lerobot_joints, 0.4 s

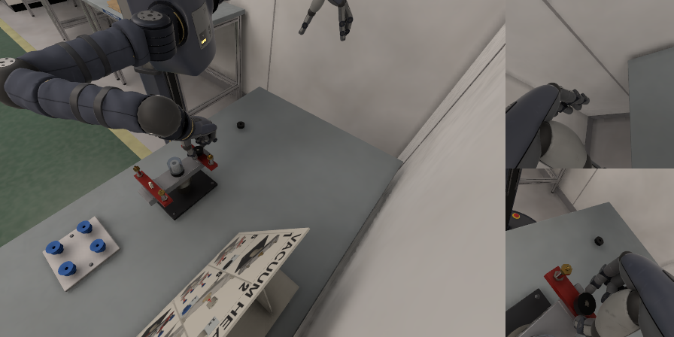R joints 85 116 -84 117 129 -85 -85, 254 -441 119, 1 0 -100, 11 99 0, 19, tips 14 24 125, 15 70 126, 6 45 69, -10 42 62, -21 41 56. L joints 111 4 -79 85 -107 98 -102, 523 -84 313, 0 0 -100, -100 0 0, 96, tips 15 12 123, 21 -106 124, 4 -106 125, -13 -107 122, -28 -104 102. Torso joints 622. Base. Camera 487 -830 587, -12 61 -78, 97 23 3
{"right_j1.pos": 84.5, "right_j2.pos": 115.7, "right_j3.pos": -84.4, "right_j4.pos": 116.6, "right_j5.pos": 129.1, "right_j6.pos": -84.9, "right_j7.pos": -84.6, "right_grip.pos": 20, "right_thumb_x.pos": 13.6, "right_thumb_y.pos": 23.5, "right_thumb_z.pos": 124.8, "right_index_x.pos": 15.2, "right_index_y.pos": 69.6, "right_index_z.pos": 125.5, "right_middle_x.pos": 6.3, "right_middle_y.pos": 45.1, "right_middle_z.pos": 68.8, "right_ring_x.pos": -10.1, "right_ring_y.pos": 41.6, "right_ring_z.pos": 62.3, "right_little_x.pos": -21.3, "right_little_y.pos": 40.7, "right_little_z.pos": 55.7, "left_j1.pos": 111.4, "left_j2.pos": 4.0, "left_j3.pos": -78.6, "left_j4.pos": 84.7, "left_j5.pos": -106.6, "left_j6.pos": 98.4, "left_j7.pos": -102.0, "left_grip.pos": 100, "left_thumb_x.pos": 15.1, "left_thumb_y.pos": 12.0, "left_thumb_z.pos": 123.1, "left_index_x.pos": 21.1, "left_index_y.pos": -105.7, "left_index_z.pos": 124.2, "left_middle_x.pos": 4.0, "left_middle_y.pos": -106.2, "left_middle_z.pos": 125.3, "left_ring_x.pos": -12.6, "left_ring_y.pos": -106.9, "left_ring_z.pos": 121.5, "left_little_x.pos": -28.1, "left_little_y.pos": -104.4, "left_little_z.pos": 102.2, "t1.pos": 622.3, "forward.pos": 0.0, "left.pos": 0.0, "turn_left.pos": 0.0}

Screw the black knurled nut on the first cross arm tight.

{"right_j1.pos": 84.5, "right_j2.pos": 115.7, "right_j3.pos": -84.4, "right_j4.pos": 116.6, "right_j5.pos": 129.1, "right_j6.pos": -84.9, "right_j7.pos": -84.5, "right_grip.pos": 5, "right_thumb_x.pos": -2.2, "right_thumb_y.pos": 33.8, "right_thumb_z.pos": 124.4, "right_index_x.pos": 31.3, "right_index_y.pos": 59.5, "right_index_z.pos": 125.2, "right_middle_x.pos": 6.2, "right_middle_y.pos": 44.4, "right_middle_z.pos": 68.2, "right_ring_x.pos": -10.1, "right_ring_y.pos": 41.6, "right_ring_z.pos": 62.5, "right_little_x.pos": -21.0, "right_little_y.pos": 40.7, "right_little_z.pos": 55.7, "left_j1.pos": 111.4, "left_j2.pos": 4.0, "left_j3.pos": -78.6, "left_j4.pos": 84.8, "left_j5.pos": -106.6, "left_j6.pos": 98.5, "left_j7.pos": -102.0, "left_grip.pos": 100, "left_thumb_x.pos": 15.0, "left_thumb_y.pos": 12.0, "left_thumb_z.pos": 123.1, "left_index_x.pos": 21.1, "left_index_y.pos": -105.7, "left_index_z.pos": 124.2, "left_middle_x.pos": 3.9, "left_middle_y.pos": -106.2, "left_middle_z.pos": 125.3, "left_ring_x.pos": -12.6, "left_ring_y.pos": -106.9, "left_ring_z.pos": 121.5, "left_little_x.pos": -28.2, "left_little_y.pos": -104.4, "left_little_z.pos": 102.2, "t1.pos": 622.2, "forward.pos": 0.0, "left.pos": 0.0, "turn_left.pos": 0.0}
